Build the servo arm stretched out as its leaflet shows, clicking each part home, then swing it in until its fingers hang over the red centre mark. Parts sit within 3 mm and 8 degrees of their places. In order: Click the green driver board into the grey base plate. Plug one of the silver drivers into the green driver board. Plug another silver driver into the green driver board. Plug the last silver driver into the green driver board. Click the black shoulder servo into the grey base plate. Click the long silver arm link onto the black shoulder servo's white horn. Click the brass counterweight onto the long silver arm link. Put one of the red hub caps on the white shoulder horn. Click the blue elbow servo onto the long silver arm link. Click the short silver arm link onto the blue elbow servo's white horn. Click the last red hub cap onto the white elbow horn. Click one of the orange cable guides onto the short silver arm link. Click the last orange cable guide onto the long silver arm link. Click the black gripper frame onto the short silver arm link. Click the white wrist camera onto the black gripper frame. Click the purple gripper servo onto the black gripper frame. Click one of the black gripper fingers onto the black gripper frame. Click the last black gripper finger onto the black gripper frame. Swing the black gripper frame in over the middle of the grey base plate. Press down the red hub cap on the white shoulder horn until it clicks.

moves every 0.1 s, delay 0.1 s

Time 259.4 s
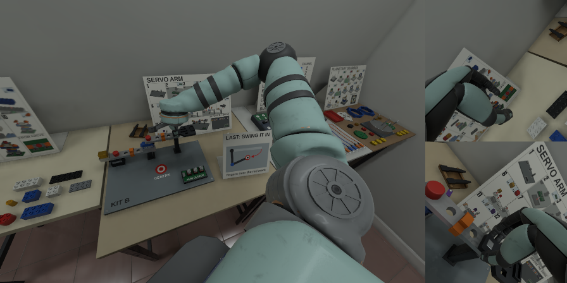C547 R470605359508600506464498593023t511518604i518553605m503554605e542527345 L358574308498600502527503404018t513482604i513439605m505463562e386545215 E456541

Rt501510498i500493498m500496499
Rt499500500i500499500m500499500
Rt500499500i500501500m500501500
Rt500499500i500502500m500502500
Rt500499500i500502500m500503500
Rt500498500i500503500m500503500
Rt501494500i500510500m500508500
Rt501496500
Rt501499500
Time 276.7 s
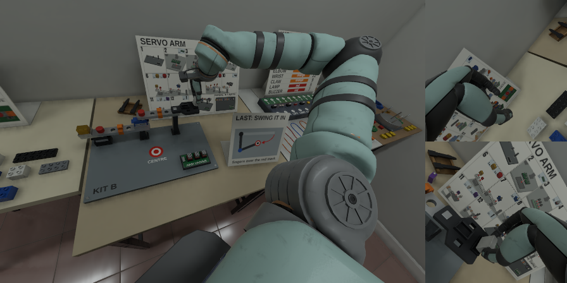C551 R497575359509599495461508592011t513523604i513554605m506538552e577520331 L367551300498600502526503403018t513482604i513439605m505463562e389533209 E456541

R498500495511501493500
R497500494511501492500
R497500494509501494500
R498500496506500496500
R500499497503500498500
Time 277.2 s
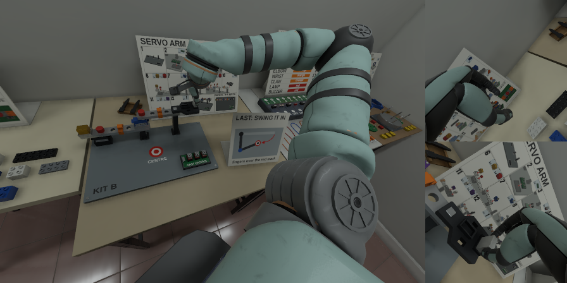C551 R496576357520597512462496593011t513523604i513554605m506538552e570516333 L368551300498600502526503403018t513482604i513439605m505463562e389533209 E456541

hold
hold
hold
hold
hold
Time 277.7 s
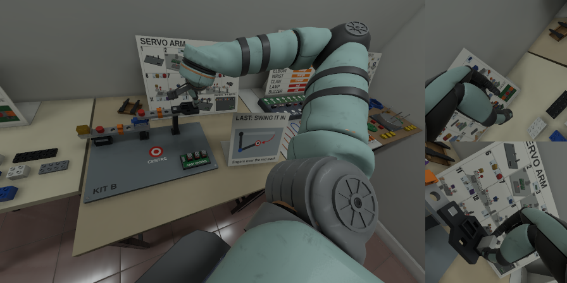C551 R496576357522596515462494592011t513523604i513554605m506538552e569516334 L368551300498600502526503403018t513482604i513439605m505463562e389533209 E456541

R501499500
hold
hold
hold
R500500499499501499500
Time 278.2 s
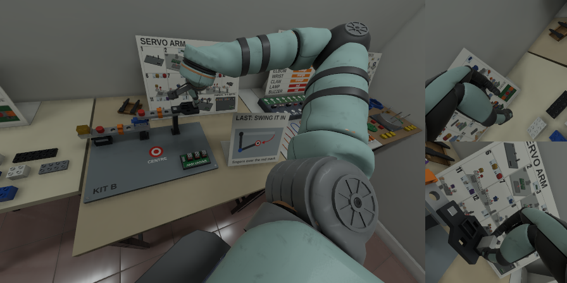C551 R496576357522596515462494592011t513523604i513554605m506538552e569516334 L368551300498600502526503403018t513482604i513439605m505463562e389533209 E456541

R500502499498502499500
R501503499
R501503500
hold
hold
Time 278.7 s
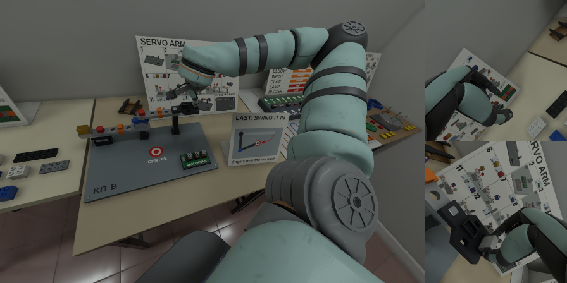C551 R496577357523596513464496593011t512523604i513554605m506538552e568516334 L367551300498600502526503403018t513482604i513439605m505463562e389533209 E456541

R501500499
R501498499
R501497499
R501495499
hold
hold
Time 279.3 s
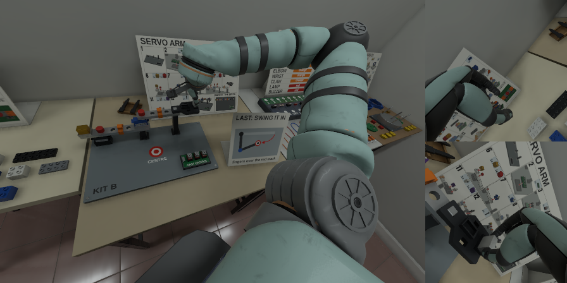C551 R496576357523596513464497593011t513523604i513554605m506538552e568516334 L368551300498600502526503403018t513482604i513439605m505463562e389533209 E456541

hold
Rt501505499i500495499
Rt499500500i500499500
Rt500499500i500501500
Rt500499500i500502500
Rt500498500i500502500
Rt500497500i500503500
Rt500495500i500505500m500499504
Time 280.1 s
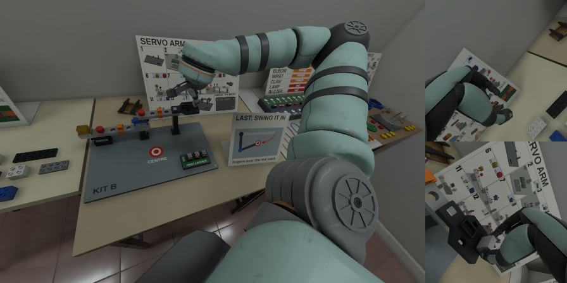C551 R496576357523596513464496593014t513521604i513557605m506538552e568516334 L368551300498600502526503403018t513482604i513439605m505463562e389533209 E456541

Ri500505500m500500505
Rm500500506
Rm500500505
R500493499m500500504
R500483499m500500503
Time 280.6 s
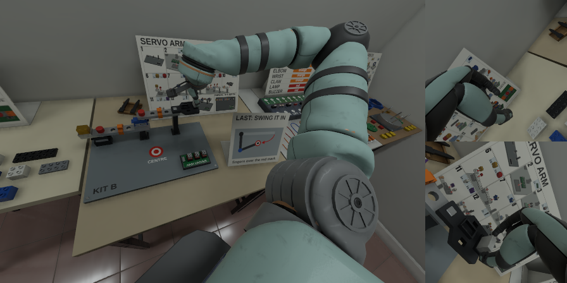C551 R496576357523596513464496593021t513516604i513562605m506537559e568516334 L368551300498600502526503403018t513482604i513439605m505463562e389533209 E456541

R501475499
R501471499
R501473499
R500479499
R500487499
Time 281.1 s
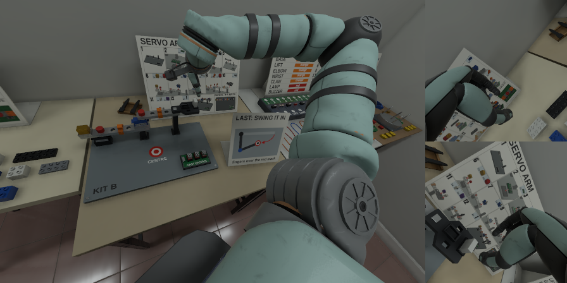C551 R496564357523596513464497593022t513516604i513563605m506537562e570513332 L368551300498600502526503403018t513482604i513439605m505463562e389533209 E456541

hold
hold
R500498499
hold
B502504500
B506515500
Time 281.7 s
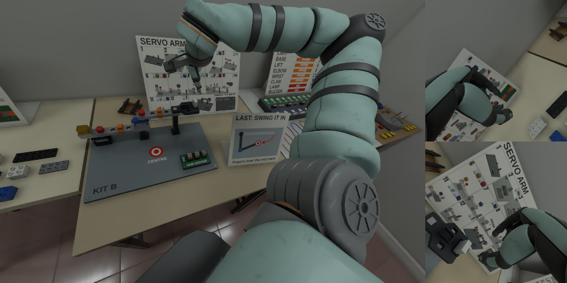C551 R496561357523596513464497593022t513516604i513563605m506537562e570512332 L368551300498600502526503403018t513482604i513439605m505463562e389533209 E456541

B512528500
B515535500
R494497496 B514534500
B509523500
hold
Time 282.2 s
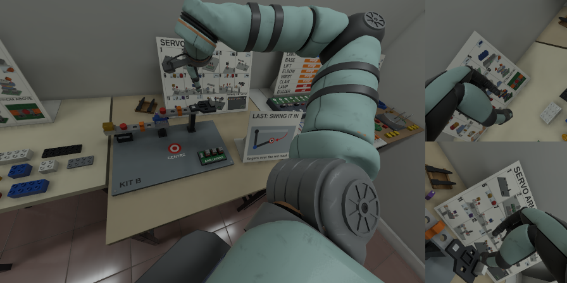C551 R496560357524596513464497593022t513516604i513563605m506537562e573512333 L368552300499600503526503403018t513482604i513439605m505463562e393533210 E456541

hold
hold
hold
hold
hold
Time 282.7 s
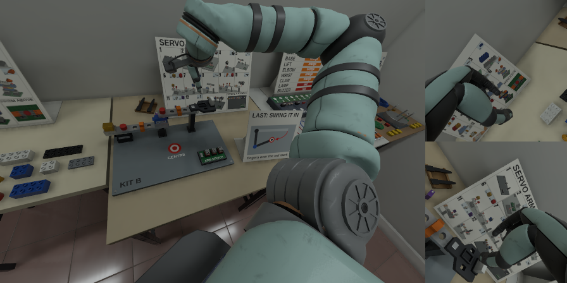C551 R496561357523597512464497593022t513516604i513563605m506537562e569512331 L367551300498600502526503403018t513482604i513439605m505463562e388533208 E456541

hold
hold
hold
hold
R498503500496506503500t500504500i500496500
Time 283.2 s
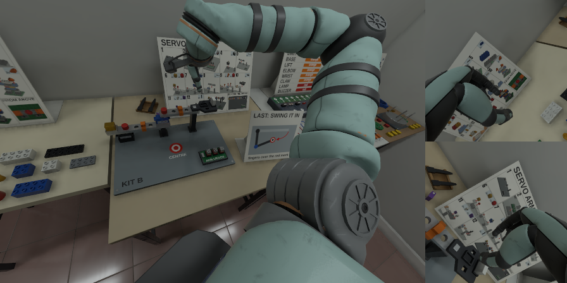C551 R496561357523596513464496593022t513516604i513563605m506537562e570512331 L367551300498600502526503403018t513482604i513439605m505463562e389533208 E456541

R496507501491514507500i500495500
R495509502488520510500t500504500
R494510503486523511500t500504500i500495500
R493510503486525511500
R492509502487527512500t500503500
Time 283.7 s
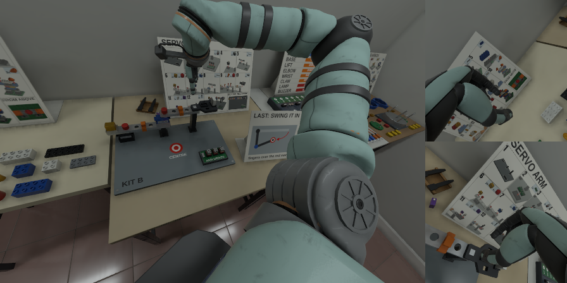C551 R493566358508599487495514599014t513521604i513556605m506537562e567514333 L368551300498600502526503403018t513482604i513439605m505463562e389533209 E456541

R492508501488527511500t500503500
R491507502488527510500i500496499
R490506502488528510500t500501500i500499500
R490505502489528509500t500501500i500498500
R490504503490528508500t500506499i500495499m500500499
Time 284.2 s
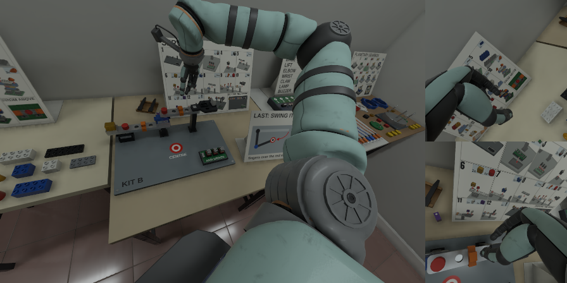C551 R486571358476591467541540582009t513524604i513553605m506537562e562517336 L368551300498600502526503403018t513482604i513439605m505463562e389533209 E456541

R490503503490529508500t500501500i500499500m500500501
R490503503490529508500i500502500
R490502504490529507500
R489502504490529506500
R489502503490529505500
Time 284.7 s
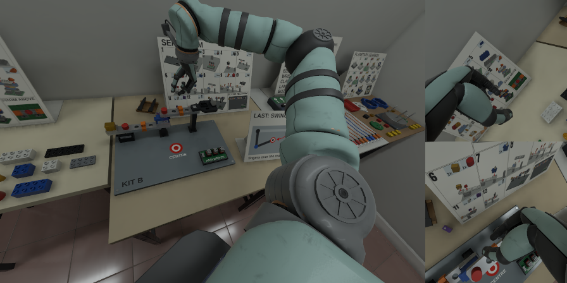C551 R479573361446580472569560540008t513525604i513553605m506537563e558522339 L368551300498600502526503403018t513482604i513439605m505463562e389533208 E456541

R490501503490530504500e489504503
R490500503490530504500
R490499503490530503500
R490499503489529503500
R491500503489529502500
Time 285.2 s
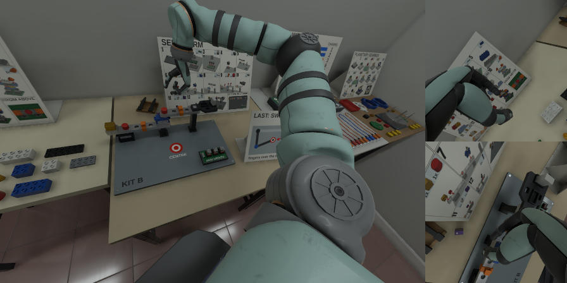C551 R473574364431572493572568484008t513525604i513553605m506537563e553525340 L368551300498600502526503403018t513482604i513439605m505463562e389533208 E456541

R491499503489530501500
R491498502489530501500
R492498502488529501500
R493497503488529501500
R494497503488529500500
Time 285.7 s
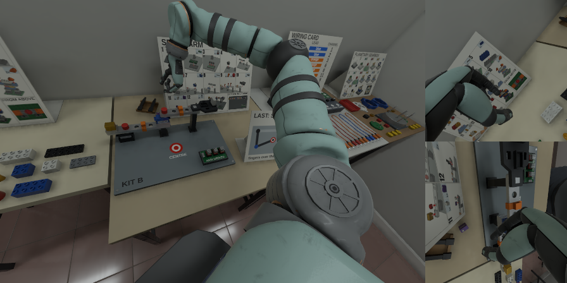C551 R467574367433572517547559434008t513525604i513553605m506537563e550528341 L368551300498600502526503403018t513482604i513439605m505463562e389533208 E456541

R495496502488529499500
R495496502487529499500
R495496502487529499500
R495495502486528499500
R495494502486528500500
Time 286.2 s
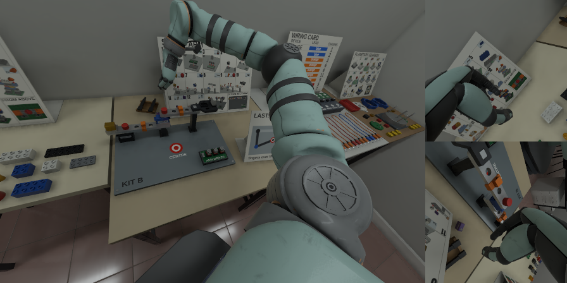C551 R465573369449580532502538407008t513525604i513553605m506537563e548531342 L368551300498600502526503403018t513482604i513439605m505463562e389533208 E456541

R495494501485528499500
R495492500484527499500
R494492499484527499500
R493492497484527498500
R493493496483526498500e495500500
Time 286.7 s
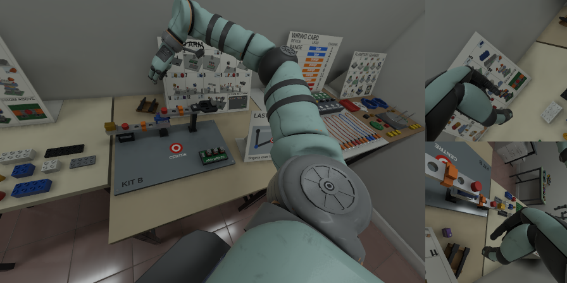C551 R462570370469591528452510413008t513525604i513553605m506537563e547533342 L368551300498600502526503403018t513482604i513439605m505463562e389533208 E456541

R493501496485522499500
R494512496488516500500
R497530497493509500500
R500545498
R501550499
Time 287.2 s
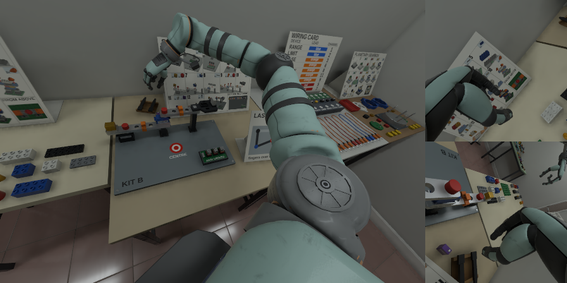C551 R459579368478596515428495431008t513525604i513553605m506537563e547536343 L368551300498600502526503403018t513482604i513439605m505463562e389533208 E456541

R501547499
R501536499
R501522498
R501510498
hold
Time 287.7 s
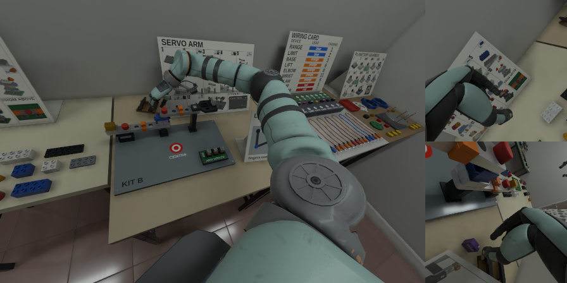C551 R459600368478596515428495431008t513525604i513553605m506537563e547547344 L368551300498600502526503403018t513482604i513439605m505463562e389533208 E456541

hold
hold
hold
R500506499
R500514499
R500515499
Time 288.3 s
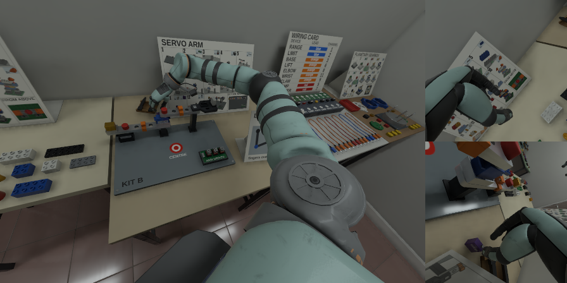C551 R459602368478596516428495431008t513525604i513553605m506537563e546548344 L368551300498600502526503403018t513482604i513439605m505463562e389533208 E456541

R500513499
R501510498
R501506498
R500502498
hold
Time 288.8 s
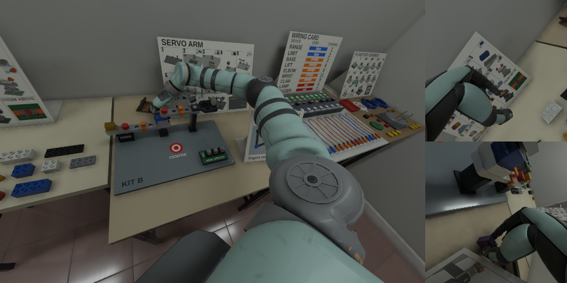C551 R459609368478596516428495431008t513525604i513553605m506537563e545552344 L368551300498600502526503403018t513482604i513439605m505463562e389533208 E456541

hold
R501498499t500502500i500499500
Rt500504500i500497500
hold
Rt500504500i500497500
Rt499504500i500496500
Rt500501500i500499500
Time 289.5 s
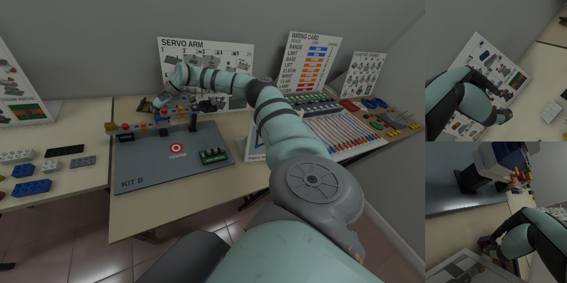C551 R459609368478596516428495431003t513528604i513551605m506537563e545552344 L368551300498600502526503403018t513482604i513439605m505463562e389533208 E456541

Rt501504498i501495498m500500498
Rt501509497i501491497m500500497
Rt501510497
Rt501510497i502491497m500500497
Ri502490497
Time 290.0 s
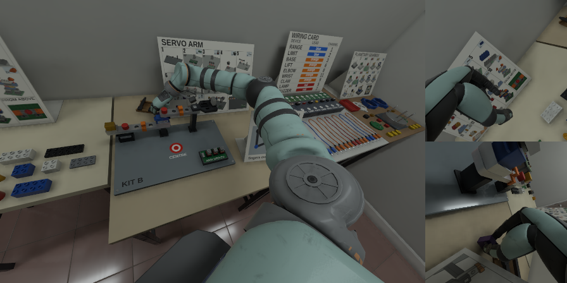C551 R459609368478596516428495431001t513530604i513550605m506537560e545552344 L368551300498600502526503403018t513482604i513439605m505463562e389533208 E456541

R501496499m500500497
R500493499
R500490498
R501488498t501510497m500500498
R501489499
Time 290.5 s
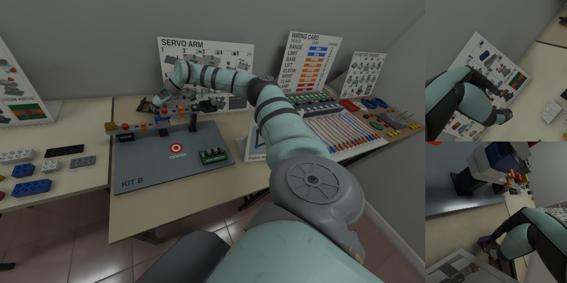C551 R459606368478596516428495431001t513530604i514549605m506537557e546551344 L368551300498600502526503403018t513482604i513439605m505463562e389533208 E456541

R500491499
R500494499m500500498
hold
hold
R502489498500491500500
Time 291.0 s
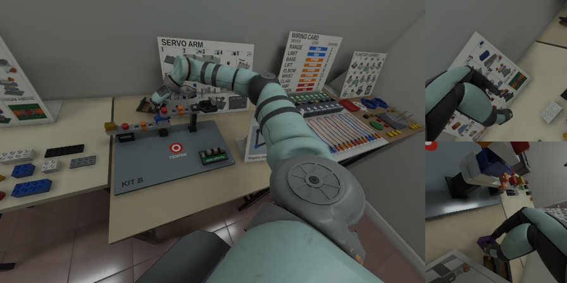C551 R459604368478596516428495431001t513530604i514549605m506537554e546549344 L368551300498600502526503403018t513482604i513439605m505463562e389533208 E456541

R504481497500482499500
R505478495500475498500
R507476493501469498500
R508477492501467499500
R509479492501468498500
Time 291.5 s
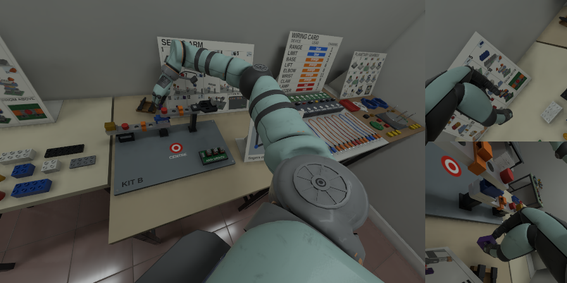C551 R462594366475597506464497407001t513530604i514549605m506537554e538545343 L368551300498600502526503403018t513482604i513439605m505463562e389533208 E456541

R510480491501468498500
R511482491501467498500
R511483491502467498500
R510484490502467499500
R511485490502467499500
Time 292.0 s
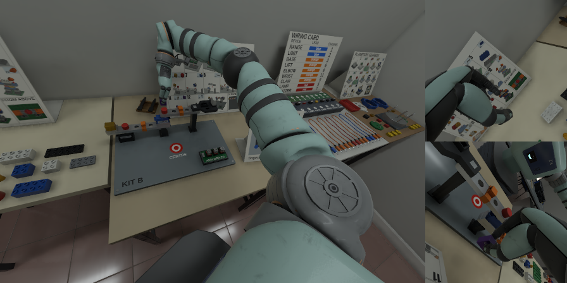C551 R467585363477597494525500403001t513530604i514549605m506537554e524537340 L368551300498600502526503403018t513482604i513439605m505463562e389533208 E456541

R512486491502467499500
R512486491502467499500
R512487491502467499500
R513488491502467499500
R513488491502467500500
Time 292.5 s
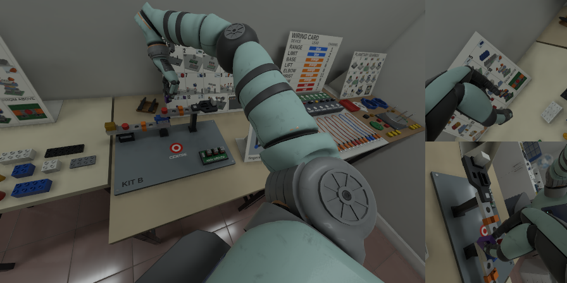C551 R473578359484598485577503436001t513530604i514549605m506537554e518526336 L368551300498600502526503403018t513482604i513439605m505463562e389533208 E456541

R513487492502467500500
R513488493501467500500
R513488494501467501500
R513488494501468501500
R513488494501468501500
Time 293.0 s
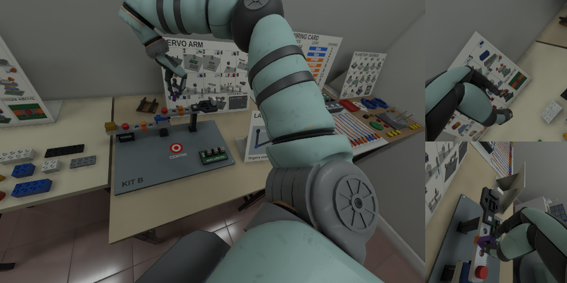C551 R480571356494598480600505495001t513530604i514550605m506537554e523513333 L368551300498600502526503403018t513482604i513439605m505463562e389533208 E456541

R513488495501468501500
R514488496501468501500
R514488496500468502500
R514488496500468502500
R515488498500468501500
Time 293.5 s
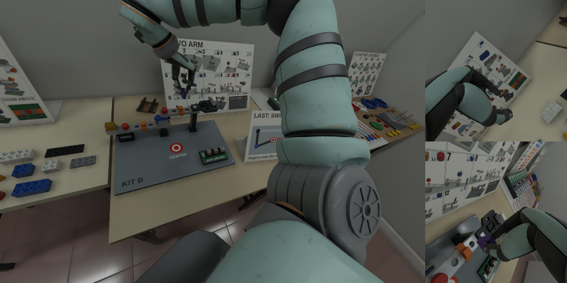C551 R487566354503598481583508555001t513530604i514550605m506537554e535503331 L368551300498600502526503403018t513482604i513439605m505463562e389533208 E456541

R516488499499469501500
R516489500499469502500
R517490501499468502500
R518491503499468501500
R518495506499468501500
